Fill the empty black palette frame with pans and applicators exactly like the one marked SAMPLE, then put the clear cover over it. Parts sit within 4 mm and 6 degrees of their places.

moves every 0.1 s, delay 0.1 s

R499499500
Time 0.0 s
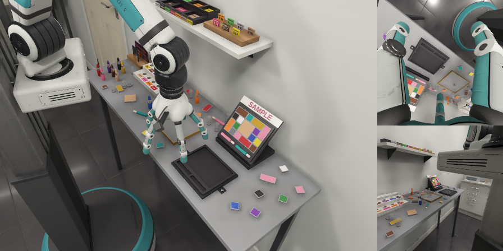C542 R489638390500600500465500594158t500410647i585472647m553573647r447573647l415472647e422507424

B500497500
B501489500
B501477500
B502466500
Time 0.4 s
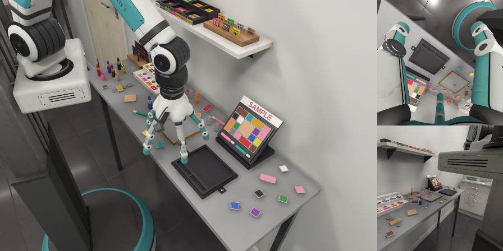C542 R490638386500600499465500594158t500410647i585472647m553573647r447573647l415472647e423507419

B502457500
B503449501
B503443501
B503440500
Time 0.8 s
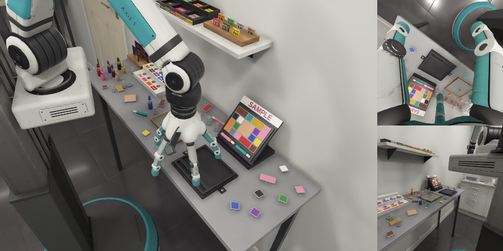C542 R500638366500600500465500594158t500410647i585472647m553573647r447573647l415472647e432507399

B503439500
B503440501
B503443501
B502448500
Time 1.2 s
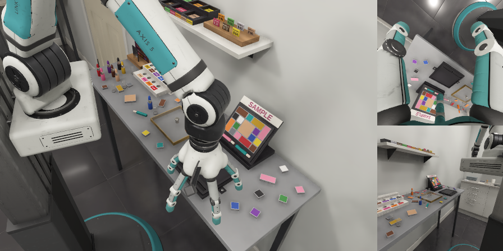C542 R510638341500600500465500594158t500410647i585472647m553573647r447573647l415472647e443507375

B502455500
B502464500
B501474500
B501486500
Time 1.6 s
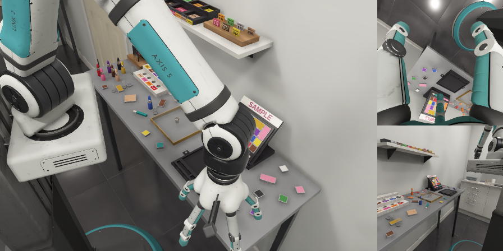C542 R517638326500600500465500594158t500410647i585472647m553573647r447573647l415472647e449507360

hold
hold
hold
hold
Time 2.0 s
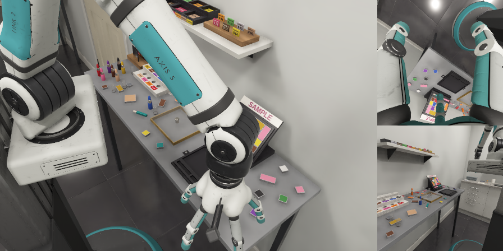C542 R517638326500600500465500594158t500410647i585472647m553573647r447573647l415472647e449507359

hold
hold
hold
hold
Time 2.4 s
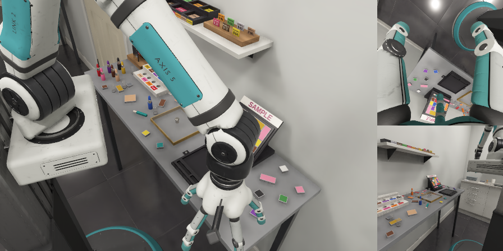C542 R517638325500600500465500594158t500410647i585472647m553573647r447573647l415472647e450507359

hold
R499499500
Re498503501
hold
Re495506503
R499498500e493508503
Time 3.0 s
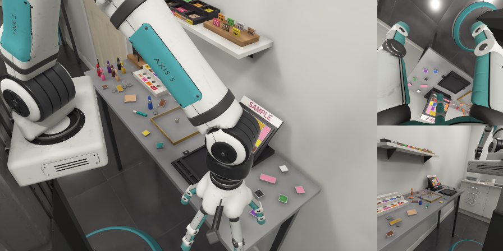C542 R517638325500600500465500594158t500410647i585472647m553573647r447573647l415472647e448509359

Re492510504
Re493510504
Re492511504
Re492513504
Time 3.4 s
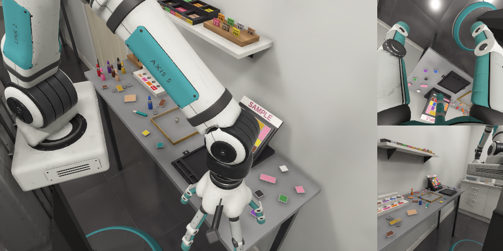C542 R517638325500600500465500594158t500410647i585472647m553573647r447573647l415472647e445513361

Re491514505
Re490515505
Re490516505
Re491517505
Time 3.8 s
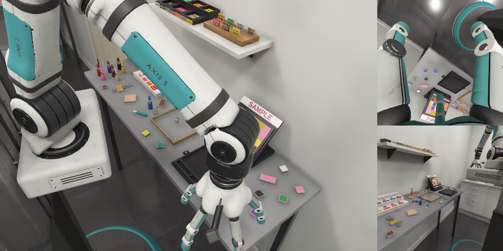C542 R517638325500600500465500594158t500410647i585472647m553573647r447573647l415472647e441520363

Re491517505
Re491517504
Re492517504
Re492517504
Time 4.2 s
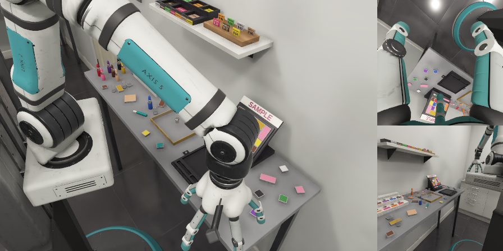C542 R517638325500600500465500594158t500410647i585472647m553573647r447573647l415472647e437527365

Re493518504
Re493518504
Re493518503
Re494518503
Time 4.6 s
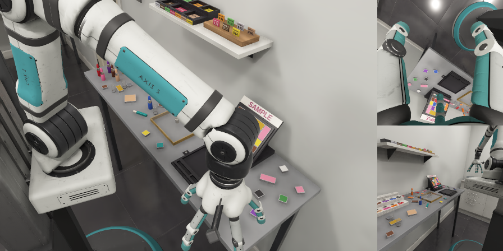C542 R517638325500600500465500594158t500410647i585472647m553573647r447573647l415472647e433535367

Re494518503
Re494518503
Re495519503
Re495519502
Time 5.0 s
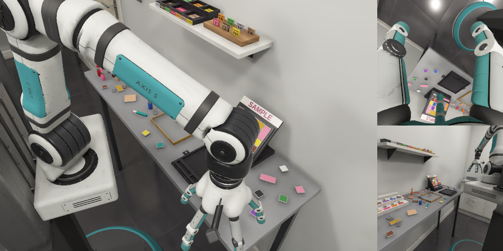C542 R517638325500600500465500594158t500410647i585472647m553573647r447573647l415472647e431544368

Re496519502
R500500500e497516502
Re498512501
Re499508501
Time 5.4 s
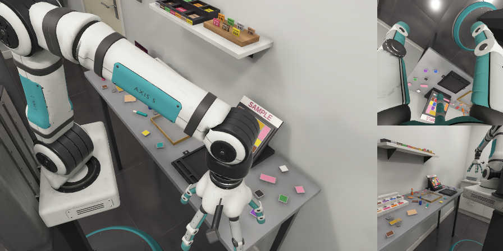C542 R517638325500600500465500594158t500410647i585472647m553573647r447573647l415472647e429550369

Re499507500
hold
hold
hold
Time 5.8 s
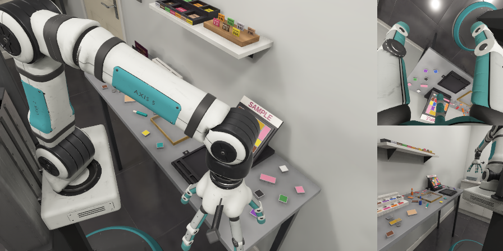C542 R517638325500600500465500594158t500410647i585472647m553573647r447573647l415472647e428552369

hold
R498503507500501500500t500502500i498501500m499498500r501498500l502501500
R497505516500503500500t500505500i495502500m497496500r503496500l505502500
R497506526500506500500t500509500i492503500m495493500r505493500l508503500
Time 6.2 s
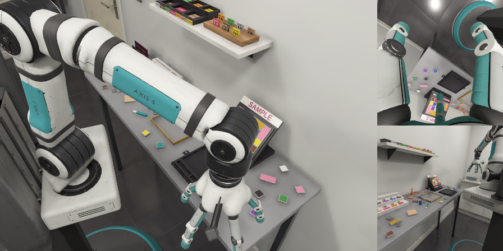C542 R517639328500600500467500594158t500412647i583473647m552571647r449571647l417473647e427552370

R496508535500508500500t500510500i491503500m494492500r506492500l509503500
R494511543500510500500t500510500i490503500m494492500r506492500l510503500
R492513549500511500500t500507500i490503500m494492500r506492500l510503500
R492514551500511500500t500506500i490503500m494491500r506491500l510503500
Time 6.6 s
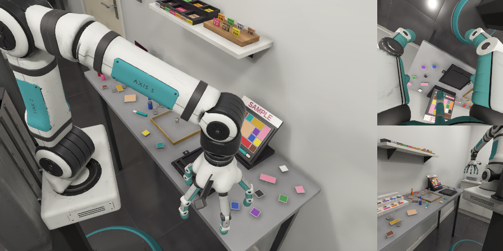C542 R514644347500600499481501598134t500425647i571477647m544561647r456561647l429477647e421551374

R492514550501511500500t500505500i490503500m494491500r506491500l510503500
R493514550501511499500t500506500i490503500m494491500r506491500l510503500
R494514550501511499500t500507500i490503500m493491500r507491500l510503500
R494514550501511500500t500508500i489504500m493491500r507491500l511503500
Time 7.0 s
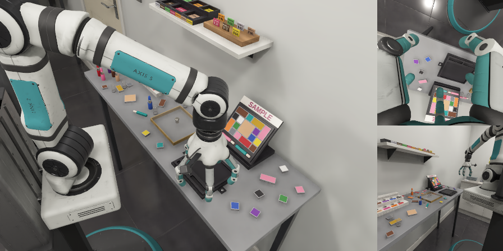C542 R511650370500600499498501600112t500432647i559481647m537550647r463550647l441481647e416551375

R494514550501511500500t500508500i489504500m493491500r507491500l511504500
R493514551501512500500t500508500i489504500m493491500r507491500l511504500
R492514551501512500500t500508500i489503500m493491500r507491500l511504500
R492515550501511500500t500508500i495501500m497496500r503496500l505502500
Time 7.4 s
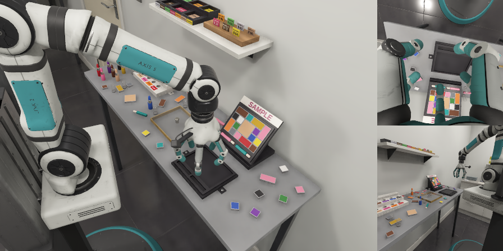C542 R508657392500600499517501599088t500442647i547485647m529540647r471540647l453485647e417551375

R491515549501511500500t500509500i495502500m497496500r503496500l505502500
R491514550501511500500t500510500i496501500m498497500r502497500l504501500
R490514550502511500500t500501499i497501499m498498499r502498499l503501499
R491513549502511500500t500508498i486504496m492488496r508488496l514504496
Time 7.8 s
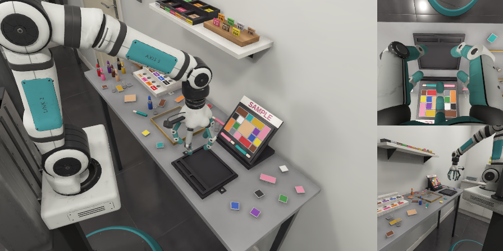C542 R503664415500600499533501594075t500452647i542486647m526536647r474536647l458487647e422551378

R492512548501512500500t500502500i499500500m499499500r501499500l501500500
R493513549501512500500t500504501
R493513550501511500500t500503500i500501500m500499500r501500500l501500500
R492513551501511500500t500502500i503499500m502502500r498502500l497499500
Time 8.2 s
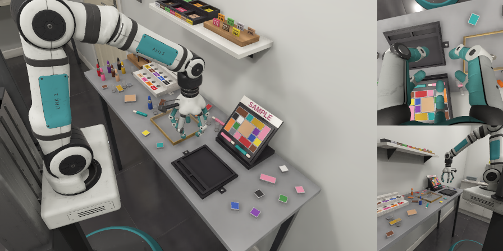C542 R499670437500600499549501587068t500455647i539487646m524533646r476533646l461487646e430553385

R491513552501511500500
R492513552501511500500i503499501m502503501
R493514551502511500500
R493514550502511500500
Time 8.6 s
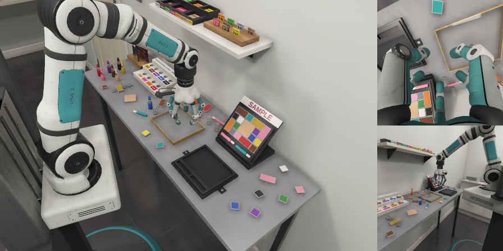C542 R495676460500600499564501577070t500457647i541487647m525534647r475534646l460487646e438557398

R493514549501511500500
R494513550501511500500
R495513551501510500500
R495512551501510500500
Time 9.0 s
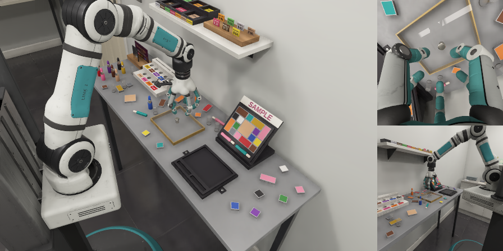C542 R492682483500600499576501565070t500457647i541487647m525535647r475534646l459487646e443564413

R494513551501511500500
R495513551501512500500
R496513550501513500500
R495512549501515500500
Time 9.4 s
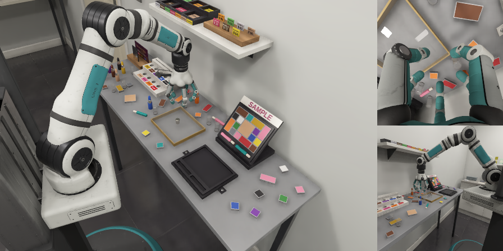C542 R490688506500600499586501550070t500457647i541487647m525535647r475534646l459487646e447576429

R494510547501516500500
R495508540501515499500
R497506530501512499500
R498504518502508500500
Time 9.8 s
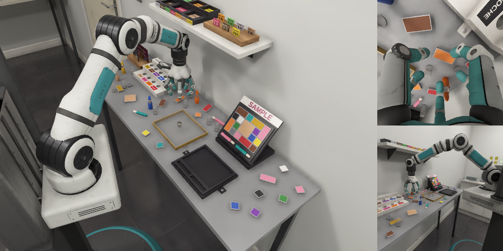C542 R488693524500600499595500530070t500457647i541487647m525535647r475534646l459487646e448588440

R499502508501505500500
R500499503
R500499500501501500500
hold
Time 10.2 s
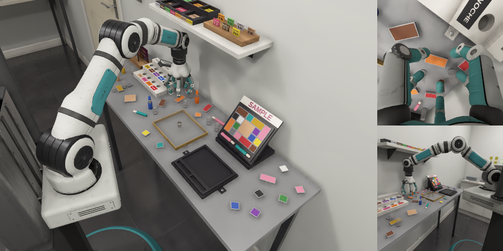C542 R488693527500600500597500525070t500457647i541487647m525535647r475534646l459487646e448590442

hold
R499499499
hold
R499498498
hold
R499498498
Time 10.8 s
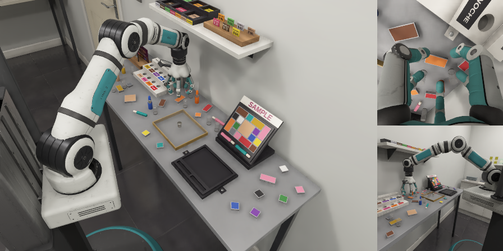C542 R488693527500600500597500525070t500457647i541487647m525535647r475534646l459487646e448590441

hold
hold
R499500494t500502500i498501500m499498500r501500501l501500501
R499503491500501500500t500505500i496501500m497496500r503497501l504501501
R500509493
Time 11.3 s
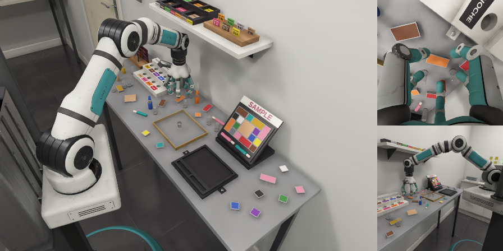C542 R487694525500600500597500524067t500459647i539487647m525533647r475534647l460487647e448589441

R500514497i495501499m497496499r503496499l504502499
R500513499t500506498i491503497m494493497r505493497l508503497
R499509499t500501500i499500500m499500500r500499500l501501500
R499506498m501502501
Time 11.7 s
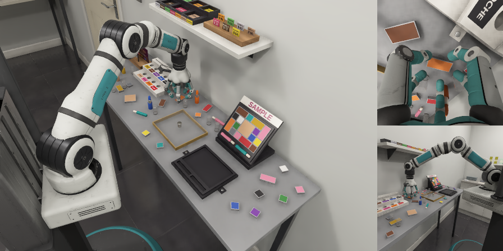C542 R488700525500600500597500524054t500464645i532489645m520528645r480528645l467489645e448591442

R499506498t500499501i502500501m501501501r499501501l499500501
R499505498t500504500i497501500m498497500r502497500l503501500
R499503498i496502500r503496500l505501500
Rt500504500m498496500
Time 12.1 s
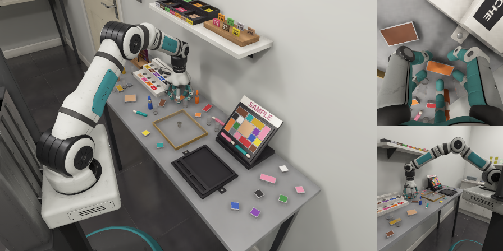C542 R487702524500600500597500524052t500466646i533489646m520528646r480528646l467489646e449592442

Rt500504500i496501500m498497500r503496500l504501500
Rt500504500i496501500m501501500r503496500l499500500
Rt500505500i496501500r503496500l499500500
Rt500505500i496501500r503496500
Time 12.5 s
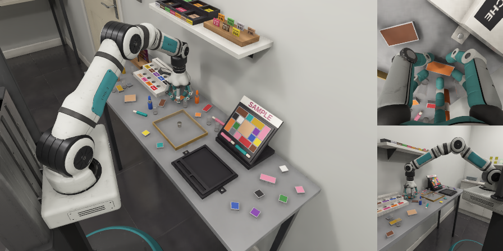C542 R487702524500600500597500524047t500469647i529491646m520528646r483523647l468490647e449592442

Rt500505500i496501500r503496500l500499500
Rt500505500i496501500r503496500
Rt500506500i496502500r503496500
Rt500506499i496502500r503496500
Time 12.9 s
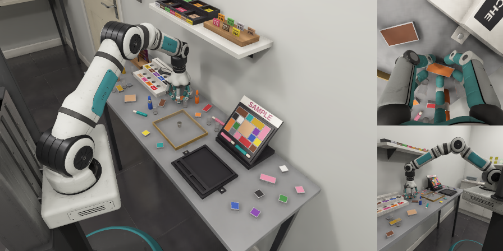C542 R487702524500600500597500524042t500473648i524492646m521529646r485520647l467491647e449592442

Rt500507499i496502500r500500499
Rt500508499i496501500r500500499
Ri496501500
Rt500508499i495501500
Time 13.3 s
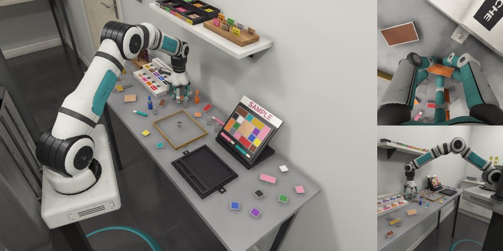C542 R487702524500600500597500524040t500478648i520494646m521529646r485521647l467491647e449592442

Rt500508499
Rt500508499i495501500
Rt500508499i495502500m500499500
Rt500508499i495502500
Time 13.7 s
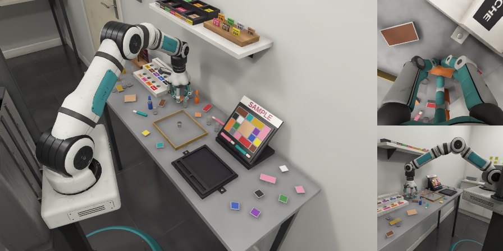C542 R487702524500600500597500524037t500483648i515495647m521529647r485522647l467489647e449592442

Rt500509498i495502500
Rt500509498i495502500
Rt500509498i495502500r501498499
Rt500508498i493502501
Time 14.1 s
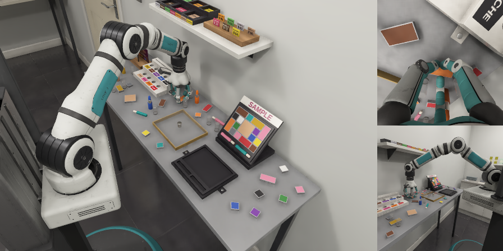C542 R487702524500600500597500524034t500489649i510498647m521529647r485522647l467489647e449592442

Rt500506498i492501502l501500500
Rt500507495i493501495m496495498r504494497l506502498
R500496498t500509494i491501492m495493497r506491496l509503497
R500489498
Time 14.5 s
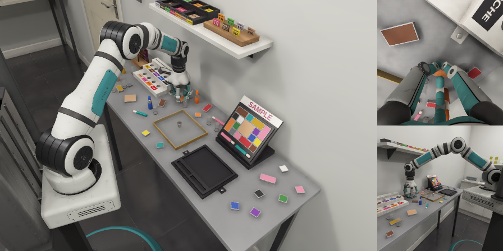C542 R487701524500600500597500524030t500492647i508500648m520527646r484522647l471490646e449591442

R498479495
R496472489500499499500
R493473477500497499500
R491478464500497500500
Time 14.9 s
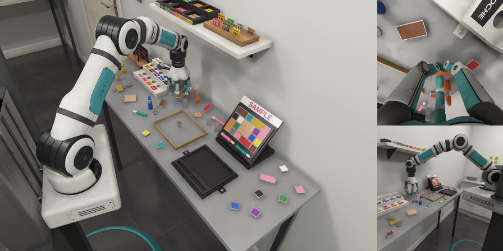C542 R486691519501600500596499526029t500493647i509500647m521527646r484522647l472490646e446583436

R494482454
R498486449
R504493448500503501500
R509498448499505500500
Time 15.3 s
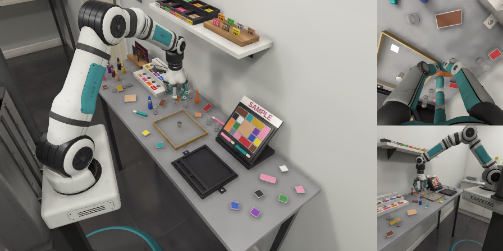C542 R485686498500600501597500526029t500493647i509500647m521527646r484521647l472490646e443569422

R510502448499505500500
R509503448500505500500
R510502448500505500500
R512500449499505500500
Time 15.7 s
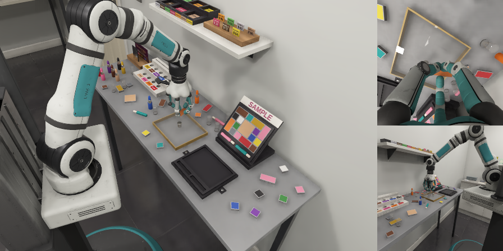C542 R490687475500600501598500518029t500493647i509500647m521527646r484521647l472490646e442562410

R513501449499505500500
R512502450499505500500
R512501450499506500500
R512501450500505500500
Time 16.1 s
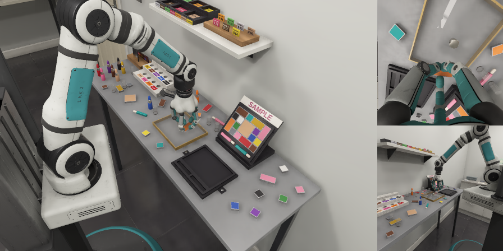C542 R496688453500600500600500510029t500493647i509500647m521527646r484521647l472490646e442558399

R512504449500505500500
R512507450499505499500
R509508457499504499500
R506508466499503500500
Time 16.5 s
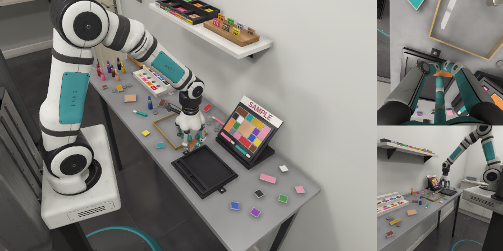C542 R502691433500600501600500503029t500493647i509500647m521527646r484521647l472490646e442557392

R503506477499502500500
R501503487
R500501494500501500500
hold
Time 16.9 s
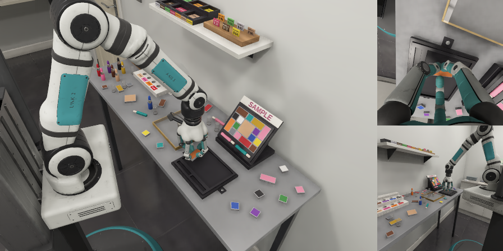C542 R503693426500600500600500501029t500493647i509500647m521527646r484521647l472490646e443556390

hold
hold
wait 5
R498501497500505501500t500506497i492499495l504502498
R497504496499510501500t500505497i493499496m496497498r505493496
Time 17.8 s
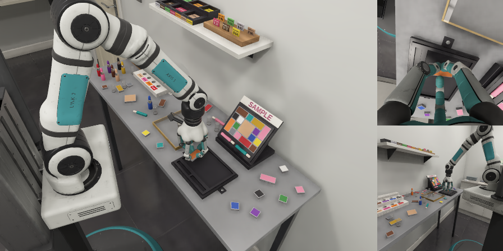C542 R503693426500600500600500499029t500493647i509500647m521527646r484521647l472490646e443557390

R497505497499508501500m496497499r505494497l503502499
R498505498t500505498i494499497m497498499l501501500
R499505498t500504498l499500501
R499506498r505495497
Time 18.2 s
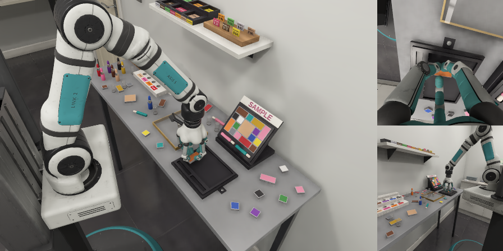C542 R502696425498600499599502490028t500493647i509500646m520526645r483520647l474491645e445557391

R497505498l499500500
R495503499i494499498m498499500r505496498
Rt500496500i502496499m499500500r503499498l497499500
Rt500483501i516491501m501503501r498506499l493498501
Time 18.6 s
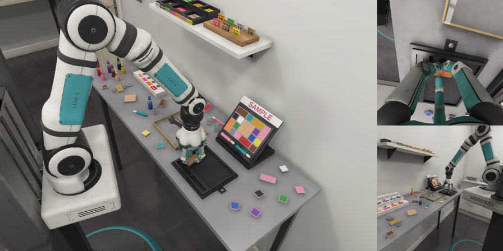C542 R501698425498600499599502490029t500493647i509501647m520526646r483521647l474491645e445558392

Rt500473501i526488501m503505501r494510500l491497502
Rt500478500i524491501
Rt500484499l495499501
Rr498503500
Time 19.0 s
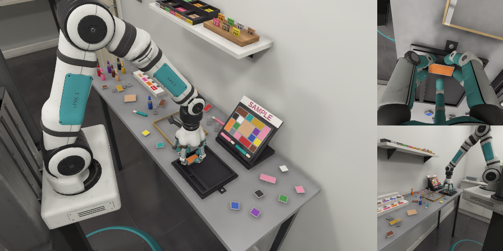C542 R501698425498600499600502490055t500467647i532490647m522530647r479529647l465489647e445558392

hold
hold
hold
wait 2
R500492499
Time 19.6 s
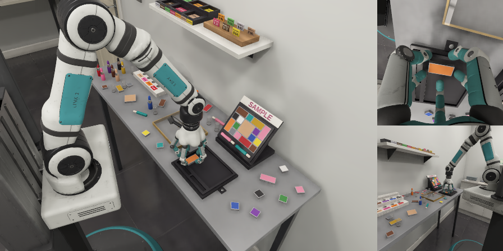C542 R501698425498600499600502490060t500462647i536489647m523531647r478531647l464489647e445558392

R500486498t500502500i497501500m499499500r501499500l502500500
R504490496501500499500t500505500i494502500m497496500r503496500l505501500
R507497493501500498500t500505500
R506500494t500505500i494502500m497496500r503496500l505502500
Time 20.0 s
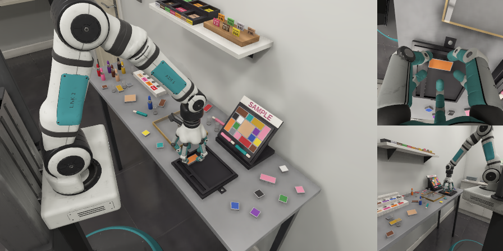C542 R502695424500600500600500490053t500466647i532490647m521528647r480528647l467489647e443557390

Rt500505500i494502500m497496500r503496500l505502500
Rt500505500i494502500m497496500r503496500l505502500
Rt500505500i494502500m497496500r503496500l505502500
R499499500t500505500i494502499m497496500r503496500l505502500
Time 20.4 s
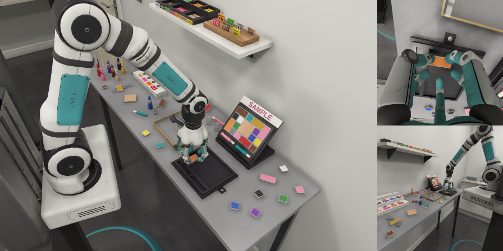C542 R503695423500600500600500490042t500472647i525492647m517524647r483524647l472491647e443557390

Rt500505500i494502499m497496500r503496500l505502500
Rt500505500i494502500m497496500r503496500l505501500
R500501498t500505500i495501500m497496500r503496500l505501500
R500504498t500505500i495501500m497496500r503496500l506501500
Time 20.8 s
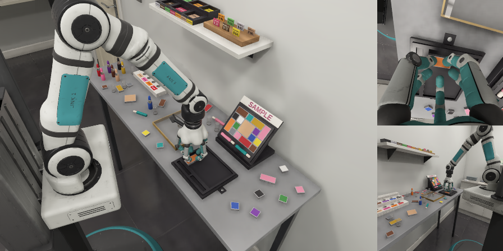C542 R503695424500600500600500490031t500478647i519494647m514519647r486519647l478493647e444557390

R500508499t500505500i494502500m497496500r503495500l505502500
R500508499t500505500i495502500m497495500r503495500l506502500
R500506500t500505500i495502500m497495500r503495500l506502500
R498503501t500505500i494502500m496495500r504495500l506502500
